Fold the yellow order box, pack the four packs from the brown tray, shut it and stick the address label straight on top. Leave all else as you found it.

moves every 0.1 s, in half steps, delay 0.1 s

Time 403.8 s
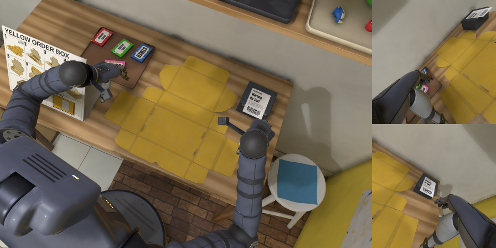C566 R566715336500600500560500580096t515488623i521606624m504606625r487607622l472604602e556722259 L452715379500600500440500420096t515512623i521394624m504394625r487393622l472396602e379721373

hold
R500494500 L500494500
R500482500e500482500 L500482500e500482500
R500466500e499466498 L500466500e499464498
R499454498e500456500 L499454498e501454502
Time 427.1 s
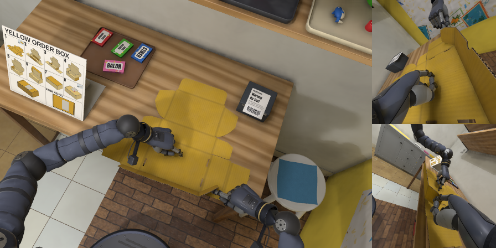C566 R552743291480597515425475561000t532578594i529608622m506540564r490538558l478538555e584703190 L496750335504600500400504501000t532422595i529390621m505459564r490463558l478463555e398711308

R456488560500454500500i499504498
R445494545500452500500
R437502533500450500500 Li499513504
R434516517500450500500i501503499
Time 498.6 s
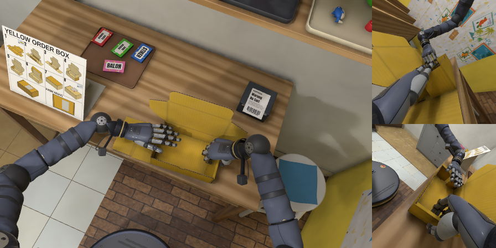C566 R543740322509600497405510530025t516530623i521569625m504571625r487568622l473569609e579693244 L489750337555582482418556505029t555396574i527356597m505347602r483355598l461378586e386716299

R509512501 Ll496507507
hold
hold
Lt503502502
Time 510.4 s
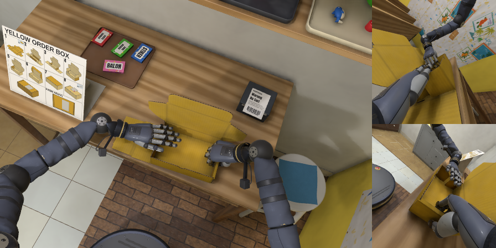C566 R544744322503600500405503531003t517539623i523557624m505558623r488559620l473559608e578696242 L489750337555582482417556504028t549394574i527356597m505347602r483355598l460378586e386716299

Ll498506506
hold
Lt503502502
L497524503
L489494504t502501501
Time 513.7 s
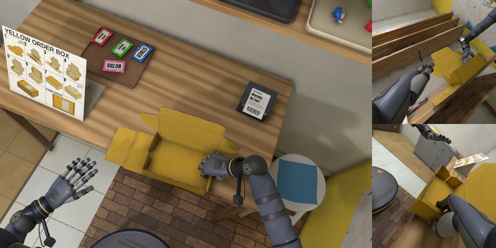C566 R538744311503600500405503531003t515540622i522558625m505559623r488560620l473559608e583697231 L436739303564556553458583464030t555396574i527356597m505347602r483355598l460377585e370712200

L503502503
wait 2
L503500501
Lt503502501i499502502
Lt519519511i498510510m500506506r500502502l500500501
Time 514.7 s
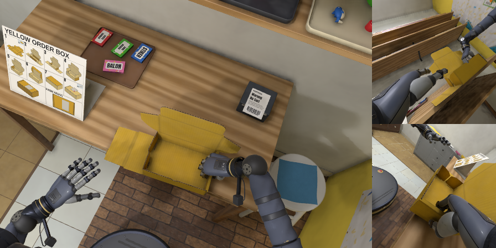C566 R538744311503600500405503531003t515540622i522558625m505559623r488560620l473559608e583697231 L437739303564556553458583464053t576439603i523377615m504365617r484365607l462380589e370712200

Lt455542504m500515503r502515507l506510508
Lt478519497r501511504l502504502
Lt489508498l501501501
hold
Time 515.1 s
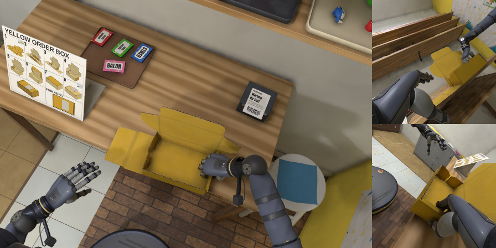C566 R538744311503600500405503531003t515540622i522558625m505559623r488560620l473559608e583697231 L437739303564556553458583464096t520509624i521394624m504393625r487389620l471396602e370712200

Ll501501501
Ll501500500
hold
hold
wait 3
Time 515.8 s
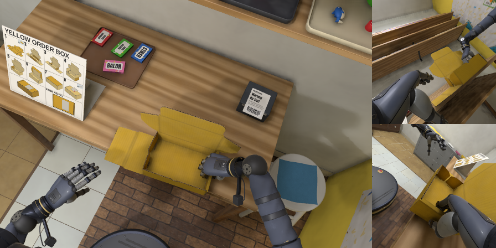C566 R538744311503600500405503531003t515540622i522558625m505559623r488560620l473559608e583697231 L437739303564556553458583464096t515512623i521394624m504393625r488393621l472395602e370712200

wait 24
L511534507502496499500t500494501i500506501m500505500r500505500l500504502
L523566512503492497500t500490501i500510501m500509500r500509500l500507504e556540503
L530576514505492496500t500491501i500509501m500512500r500511500l500508504e566544509
L530576514505492496500t500490500i500509500m500507500l500506503e566542511
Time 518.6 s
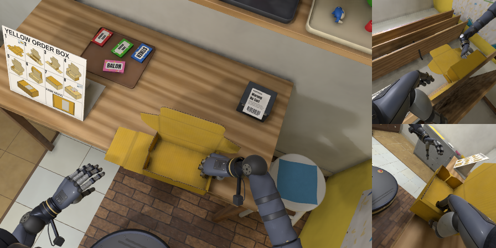C566 R538744311503600500405503531003t515540622i522558625m505559623r488560620l473559608e583697231 L439748305563553556460585464089t515505624i521402625m504400625r488400622l472400605e377717200

L525576513505492496500i500506500m500510500r500505500l500508503
L521574512503492497500t500491500i500509500m500508500r500508500l500508503
L525570519503492497500t500493500m500511500r500511500l501509502
L530564528503494497500t500493500i500506500m500505500r500505500e538532540
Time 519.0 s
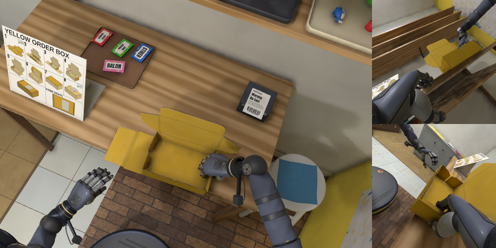C566 R538744311503600500405503531003t515540622i522558625m505559623r488560620l473559608e583697231 L445765308561549562466587465068t515495624i521412625m504412625r488410622l472410609e392726203

L537544543t500498500i500501500m501500500r500505500l500503500e520530550
L540522552t500490500i500506500m500501500e518526549
L537506543498500501500t500499500i500501500m500501500e515520535
L526496528t500491500i500505500m500504500e504510520
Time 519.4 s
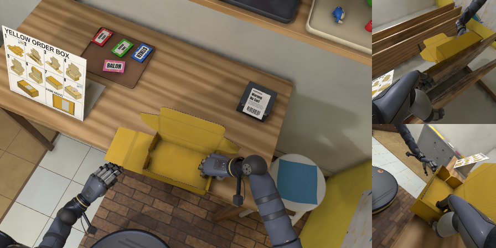C566 R538744311503600500405503531003t515540622i522558625m505559623r488560620l473559608e583697231 L453773317561547564468588466056t515487624i521417625m504415625r488416622l472415609e399733213

L505478517499502503500t500503500i500499500m500502500e478500509
L491460511499506503500m500501500e455492504
L483454507497510503500e443488505
L485452507497512503500t500503500m500499500r500499500l500499500e435488512
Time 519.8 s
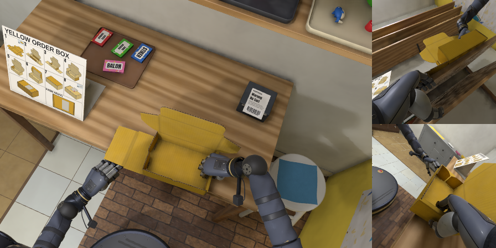C566 R538744311503600500405503531003t515540622i522558625m505559623r488560620l473559608e583697231 L453767320562548562465588466055t515488624i521417625m504418625r488417622l472415609e395733216

L488452510495516504500m500498500e428486525
L492450513495520504500i500499500e422484539
L493450519495524506500m500497500
L497452522495526506500t500501500i500499500r500499500l500499500
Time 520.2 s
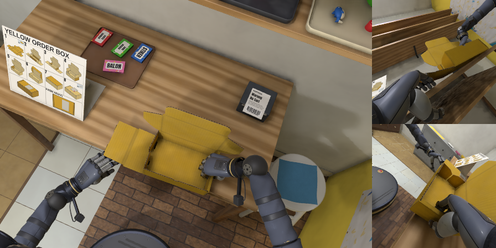C566 R538744311503600500405503531003t515540622i522558625m505558623r488560620l473559608e583697231 L451756322568553551458585468058t515490624i521417625m504417625r488416622l472414609e379730222

L500456521497526505500m499497500
L504460520497526505500t500501500i500499500r500499500
L509458522495526506500
L514456523496526508500t500502500i500498500m500497500r500498500l501499500e453466588
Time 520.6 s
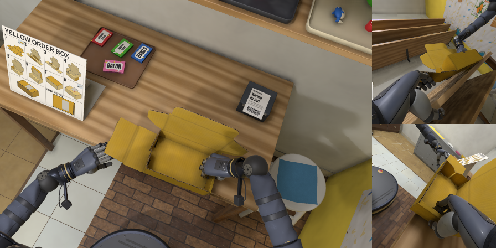C566 R538744310503600500405503531003t515539623i522557624m505557622r488559620l473559608e583697231 L451746326574557535449582476060t515491624i521416625m503415625r488415622l472413609e364725238

L519458521498528507500e463466589
L521460521499528504500t500503500i500497500m501496500r500497500e478472584
L526464517499528503500i500498500l500498500e493480578
L529470512498526501500r500499500e503486568
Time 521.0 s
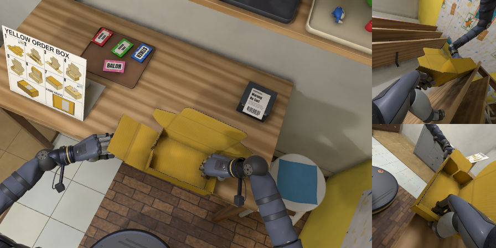C566 R539745310503600500405503531004t515537623i522556624m505557622r488559620l473559608e583697231 L456737329578560519441580486065t515493624i521413625m504412625r488413622l473412609e356718257

L519484509500516500500
L508496504
L503500501
Lm500500499
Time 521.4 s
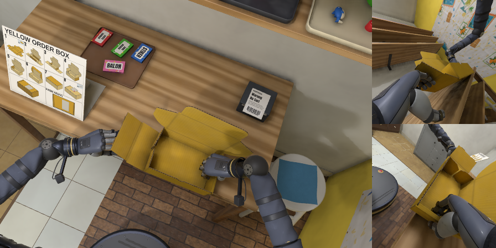C566 R538745310503600500405503531004t515537623i522556624m505557622r488559620l473559608e583697231 L459734330579560511440580492067t515494624i521413625m504411625r488412622l472410609e357716266

hold
R496526495495498497500 L501504502l500501500
R495526497493498490500 L494510500500494500500t500499500m500500501
R493526498492498482500 L487516500500488500500t500498500i500501500r500501500l500501500
R492526501491500480500 L487518498500488500500t500499500m500501500
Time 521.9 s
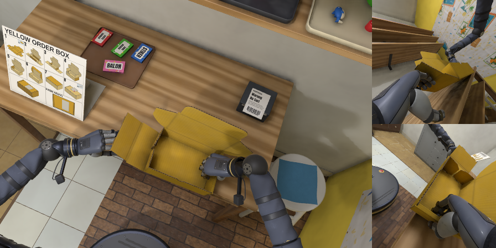C566 R538745310505600499405505531004t516537623i522556624m505557622r488559620l473559608e583697232 L458734330579560512441580491066t515494624i521413625m504412625r488412622l473411609e357717264

R494524502491500480500 L487518498499488498500t500498500
R496524501491500480500 L487518500499488498500t500499500i500501500m500501500r500501500
R497524503491500480500 L487518498500488500500t500498500i500501500r500501500l500501500
R497522505491500480500 L485518499500488500500t500499500m500501500
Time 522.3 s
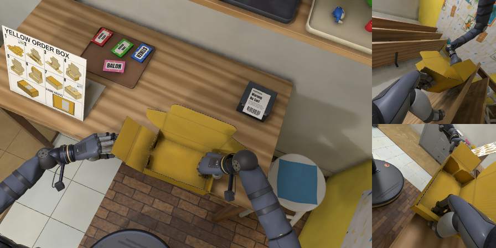C566 R537745311519598494407520531004t516537623i522556624m505557622r488559620l473559608e582695237 L455738329578559520443581485063t515492624i521415625m504414625r488413622l473411609e357718257

R500522506491500480500 L489514499500490500500t500501500
L506494506501502502500t500501500i500498500
L522476510499514504500t500502500i501497500m500498500r500499500e487480550
R506520505 L529472512499520503500i501496500
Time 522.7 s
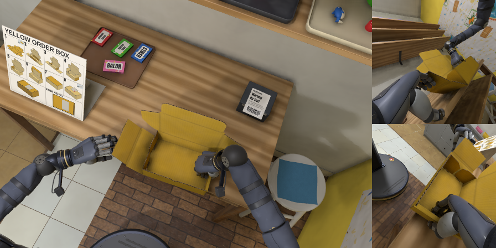C566 R537745311530595490410532530004t516537623i523556624m505557622r488559620l473559608e580694242 L453739328577559524443581483062t515492624i521416625m504415625r488414622l473412609e357719253

L530476509498522501500t500502500i501495500r500498500
L530478507498522501500i500495500
L533478506498522501500t500502500i500495500m500499500l500499500
L535480504500520500500r500499500
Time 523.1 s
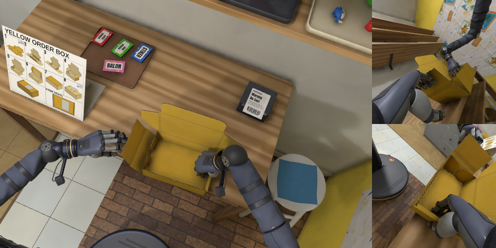C566 R537745311530595490410531530004t516537623i523556624m505557622r488559620l473559608e580694242 L459733329579560511440580492066t515494624i521413625m504413625r488412622l473412609e357716266

L532482502500516500500
L520492502500510500500i500497500
hold
hold
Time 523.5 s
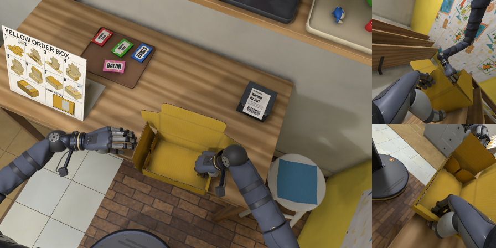C566 R537745311530595490410531530004t516537623i523556624m505557622r488559620l473559608e580694242 L465729329580560501440580499068t515495624i521410626m504412625r488411622l472411609e360716274

Li500499500
hold
L504502505i500500499
hold
L502504506i500501500
L502504506
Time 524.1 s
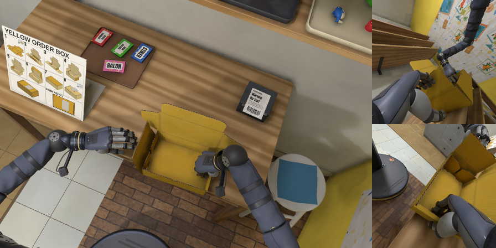C566 R537745311530595490410531530004t516537623i523556624m505557622r488559620l473559608e580694242 L465729329580560501440580499069t515495624i521411625m504412625r488411622l472411609e360716274

hold
hold
L521498502499508503500
L540494500499516503500e520498538
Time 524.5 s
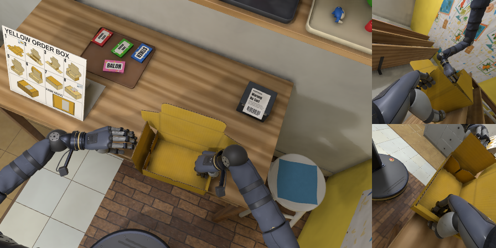C566 R537745311530595490410531530004t516537623i523556624m505557622r488559620l473559608e580694242 L466729329580560501440580500068t515495624i521412625m504412625r488411622l472411609e360716274

L546492500500516500500e528502542
L546494498500516500500t500499500i500499500r500501500
L546500494499516503500i500499500
L546506494499512504500r500502500
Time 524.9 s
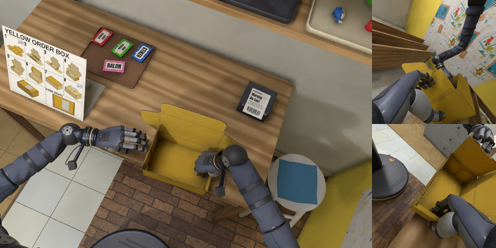C566 R537745311530595490410531530004t516537623i523556624m505557622r488559620l473559608e580694242 L475727327579561490440580508067t515495624i521413626m504412625r488411622l472411609e366717282

L544508499501512508500t501494500i500502500m500502500
L541510504502512514500t501486500i500506500m500504500r500505500l500504500
L540512506505510523500t501475497i500513499m500508499
L534514508506508534500t502472495i500515499m500510499r500505500l500504500
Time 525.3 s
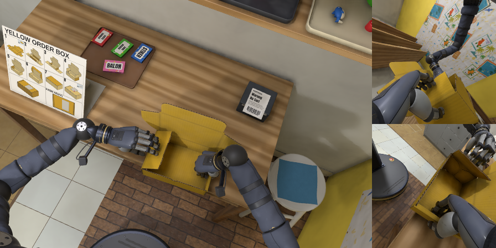C566 R537745311530595490410531530004t516537623i523556624m505557622r488559620l473559608e580694242 L484729326572567484435574515054t516485624i521417625m504415625r488415622l473414609e374717290

L523510507508508537500t501482497i500511499r500507500l500506500
L520508498510508537500t500488498i500506499r500507500l500506500
L522510495511506536500t500494500i500501500r500504500e515458548
L520512496510506537500t499499501i500498501m500500501l500501500e520460544
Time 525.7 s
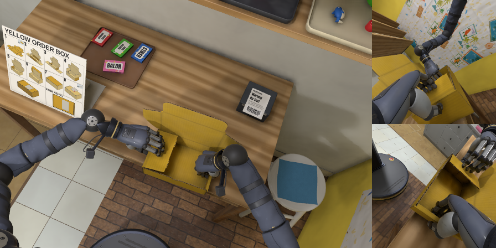C566 R537745312530595490410532530004t516536623i522556624m505557622r488559620l473559608e580694242 L486731327550586486418552523040t516480623i521427624m504423624r488423622l472421609e376709301

L518516496509506535500t499503501i500496501m500499501r500499500l500499500e527468538
L513522496508504533500i500499501m500502501r500502500l500502500
L508524498510502532500t500493499i500504499m500501500r500506500l500506500
L504524499510502532500t500490499
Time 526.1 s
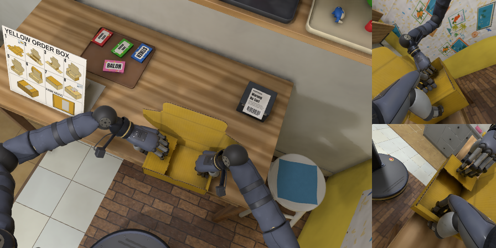C566 R537745312530595490410531530004t516537623i522556624m505557622r488559620l473559608e580694242 L488734326525596492408526529045t515484625i521425626m504424625r488424622l472422609e381701310

L501524504509502529500i500504499m500501500l500504500
L498526507505500523500r500502500
L494524506i500503500m500502500l500501500
L491520505500500500500i500504500l500502500
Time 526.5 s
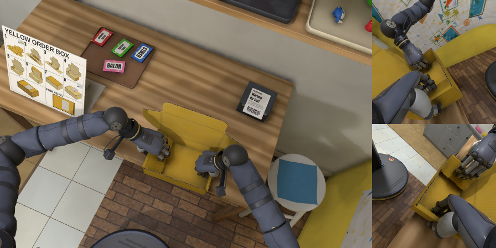C566 R537745312530595490410531530004t516537623i522556624m505557622r488559620l473559608e580694242 L487738327506600498405507531036t515478624i521429624m504425625r488429622l472427609e387697314

L489516506498500494500t500496500r500502500
L487512506497500490500t500496499m500502500r500501500l500502500
L487508506497500490500t500496499i500503500l500502500
L489508506495500491500i500504500m500502500r500501500l500502500
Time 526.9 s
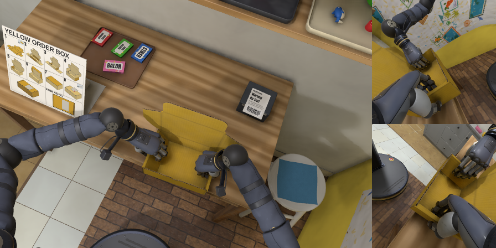C566 R537745312530595490410531530004t516537623i522556624m505557622r488559620l473559608e580694242 L485740327511599497406512531029t515473623i521430625m504427625r488430622l472429609e384699313

R501502504500500500500 L503502503501500502500t500498500m500502500l500502500
Lt500497500i500505499
Lt500495499i500505499m500502499r500502500l500502500
Lt500492498i500505499m500502499
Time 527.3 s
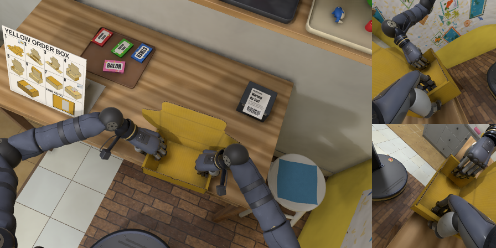C566 R537745312529595491410530530004t516537623i523557624m505558623r488559620l473559608e580694242 L485741328511599497406511531026t516472623i521432625m504429625r488431622l472432609e384699312

Lt500491498i500506499m500503500
Lt501491498r500502499
R501506496 L500500500499500498500t501490498i499507499m500502500l501501500
R500512487496498495500 L494502500496500495500t501489497i499508498m500502499l501502500
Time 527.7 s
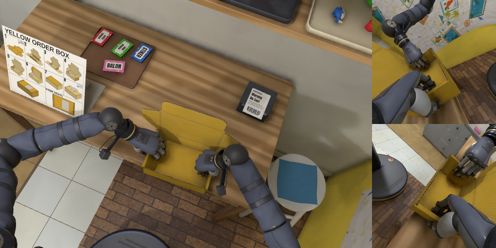C566 R537745312529595491410530531004t516537623i523557624m505558623r488559620l473559608e580694242 L485741328511599497406511531022t516469623i521433625m504432625r488433621l472433609e384699312

R500518481 L492502501496500493500t501488496i499509498m500503499
R500518485496498495500 L494500502498500494500t501488497i500510498m500504500r500501500l500502500
Lt501489497r500502500
Lt501488496i500512497m500504499l500502500
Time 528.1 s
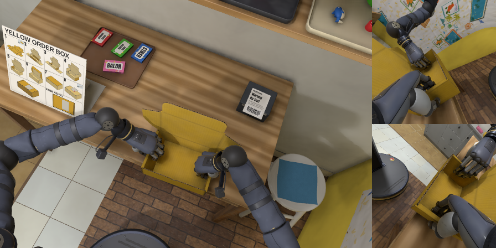C566 R537745311531595491410532530004t516537623i522557624m505557623r488559620l473559608e580694241 L484741327515599495406516531017t515466622i521434625m504433625r488433621l473435609e382699311

Rt505533483i498483492m500494498r500499500 Lt501485495i499514496m500506498r500503499l500503500
Lt502484495r500503499
Lt502483494i499514496r500503499l500501500
Lt502481493i500515495m500506498l500502500
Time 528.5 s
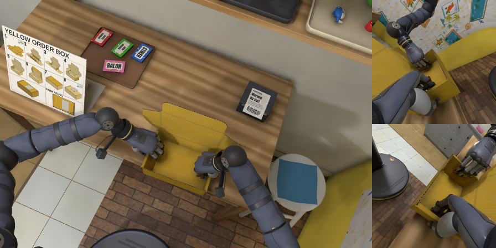C566 R537745311531595491410532530004t516537623i524556624m505557623r488558620l473559608e580694241 L484741328515599495406516531016t515466623i521436625m504434625r488434621l472436609e382699311

hold
Lt502479492i499516495m500507498
Lt502477491l501503499
Lt503476490i499517494r500503499
Lt503475490i500518494m501508498
L499502503499500498500t503474489m501508497l500502500
L499500503497500490500t503473488i499519493
L497500505493502485500
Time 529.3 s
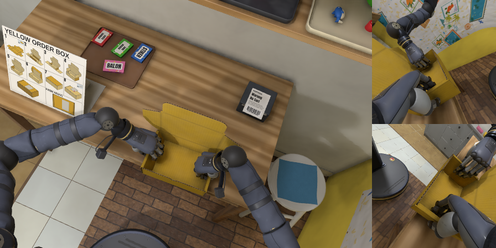C566 R536745311531595490410532530004t517537623i524556624m505557623r488558620l473559608e580694241 L484741327516599495406517531015t515465623i522436626m504435625r487435621l473437609e382700311

L498498507494502481500t503471487i498520493m500509497r500503499l501503499
L500498506493502479500t503471486i499521492m500509496
L500496506494502481500
L501496508495500483500t503470486i499521492m500509496r501504499
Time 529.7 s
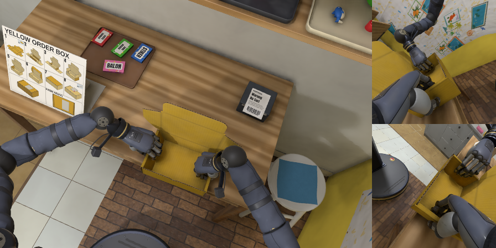C566 R536745311531595490410532530004t517537623i524556624m505557623r488558620l473559608e580694241 L483741328528595490410530532013t516464623i521437626m504436625r487435621l473436610e379703308

hold
hold
L504496501t503471486i498517493m501507498l500505499
hold
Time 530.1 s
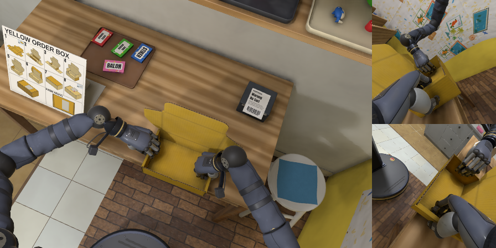C566 R537745310531595490410532530004t517537623i524556624m505557623r488558620l473559608e580694241 L483740329534593487413537532005t516461622i522442624m504440623r488438620l473435609e379704306

L504498501
L504498501499498496500
hold
hold
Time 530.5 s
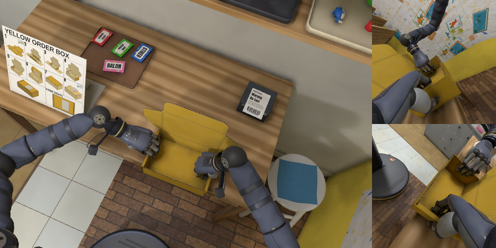C566 R537745310530595490410532530004t517537623i524556624m505557623r488558620l473559608e580694241 L483740328535593487413537532004t516461622i520442625m505441624r488438620l473436609e379704306

hold
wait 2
L508500499504500513500
L510502499508500527500
L510500499510498531500
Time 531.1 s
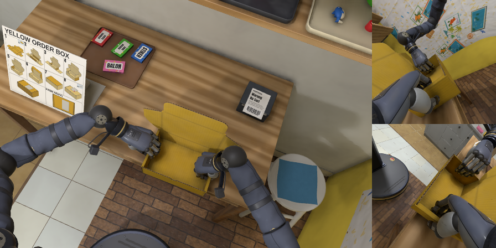C566 R537745310531595490410532530004t517537623i524556624m505557623r488558620l473559608e580694241 L483741329528595489411530534004t516461622i520442625m505441624r488438620l473437609e380703307

L510502499512498532500
L510506499512498532500
L510508499512498532500
L510512499511500534500
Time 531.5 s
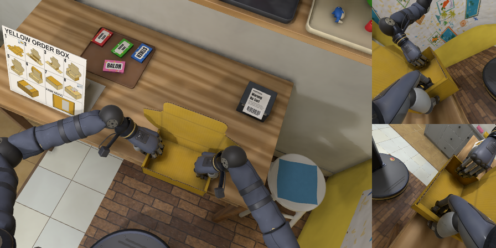C566 R537745310531595490410532530004t517537623i524556624m505557623r488558620l473559608e580694241 L483741328505600498406505534004t516461622i520442625m505441623r488439620l473440609e385698313

L510516499511500534500e546478527
L508520499511500534500t503470484r500501500
L508522499510500532500
L504520501507500523500
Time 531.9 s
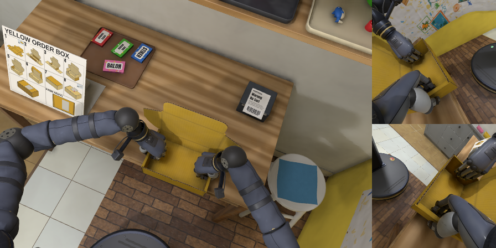C566 R537745310531595491410532530004t517537623i524556624m505557623r488558620l473559608e580694241 L484741328481598507408480534004t516462623i520444624m505443622r488439620l473440608e394693319

Lt504467483
hold
hold
R505516494
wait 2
R505512494 L499512503
